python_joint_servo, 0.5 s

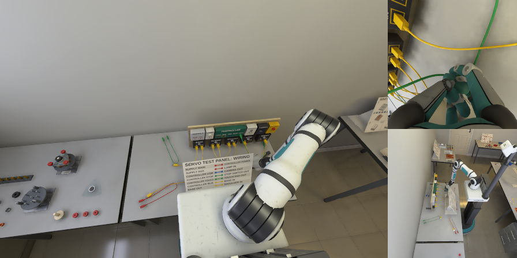R joints 54 75 102 -77 -29 -139, 422 -291 839, 47 16 -87, -85 34 -40, 17, tips 0 32 86, 5 -5 142, -5 -10 125, -6 3 142, 18 6 102. Torso joints 937. Base. Camera 15 173 1875, 59 -9 -80, -14 -99 0
arm.servo_j([0.937, 1.305, 1.788, -1.338, -0.509, -2.421])
arm.gripper.move(0.017)
arm.move_thumb(0.000, 0.032, 0.086)
arm.move_index(0.005, -0.005, 0.142)
arm.move_middle(-0.005, -0.010, 0.125)
arm.move_ring(-0.006, 0.003, 0.142)
arm.move_little(0.018, 0.006, 0.102)
torso.move(0.937)
base.move(0.000, 0.000, 0.000)

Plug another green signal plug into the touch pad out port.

arm.servo_j([0.939, 1.276, 1.814, -1.348, -0.508, -2.413])
arm.gripper.move(0.021)
arm.move_thumb(0.000, 0.028, 0.100)
arm.move_index(-0.006, 0.002, 0.133)
arm.move_middle(-0.013, -0.018, 0.110)
arm.move_ring(0.004, -0.005, 0.133)
arm.move_little(0.021, 0.007, 0.091)
